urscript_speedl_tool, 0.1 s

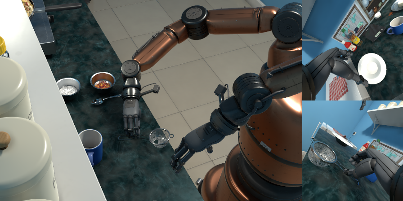R 29 1064 846, 19 82 -54, -17 -51 -84, 25, tips 13 21 105, 18 58 105, 3 58 105, -10 59 102. L 154 785 562, 0 100 0, 91 0 42, 81, tips 13 10 103, 18 -89 104, 3 -89 105, -11 -90 102. Camera 1924, 5 73 68, 100 -7 0

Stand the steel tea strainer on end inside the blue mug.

speedl(in_tool([-0.012, -0.010, 0.016, 0.00, 0.00, 0.00]), a=5) # right
rq_move(177) # right
set_thumb([0.000, 0.000, 0.000]) # right
set_index([0.000, 0.000, 0.000]) # right
set_middle([0.000, 0.000, 0.000]) # right
set_ring([0.000, 0.000, 0.000]) # right
speedl(in_tool([0.000, 0.000, 0.000, 0.00, 0.00, 0.00]), a=5) # left
rq_move(0) # left
set_thumb([0.000, 0.000, 0.000]) # left
set_index([0.000, 0.000, 0.000]) # left
set_middle([0.000, 0.000, 0.000]) # left
set_ring([0.000, 0.000, 0.000]) # left
